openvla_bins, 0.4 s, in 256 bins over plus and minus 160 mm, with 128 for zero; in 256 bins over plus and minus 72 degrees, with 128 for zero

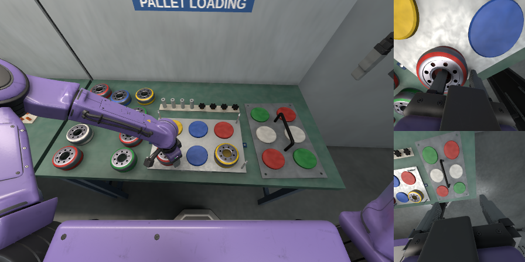R 490 -156 414, 0 54 84, 100 0 0, 94. L -103 118 646, -1 54 84, 64 65 -41, 52. Base. Head 0 57. Camera 647, 0 -54 -84

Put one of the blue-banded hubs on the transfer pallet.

128 128 128 128 128 128 255 125 105 100 128 128 128 140 128 128 128 128 128
